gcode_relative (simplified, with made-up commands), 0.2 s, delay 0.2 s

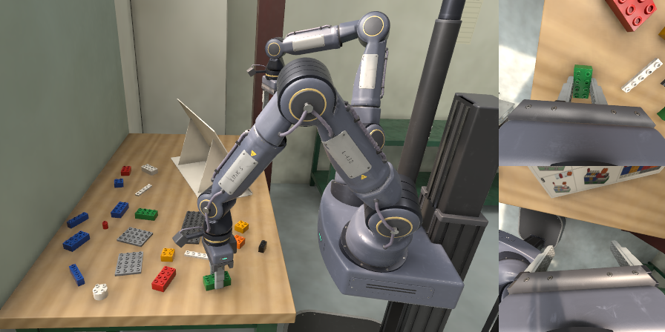R 367 -367 1076, 0 0 -100, 48 -88 1, 110. L 436 238 819, 0 0 -100, 48 -88 0, 30. Base. Camera 295 872 1439, 10 -90 -43, -99 -14 4

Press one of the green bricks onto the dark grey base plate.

T2 G91 G1 X4.3 Y-4.6 Z17.7 A0.0 B0.2 C-1.5 S0.0
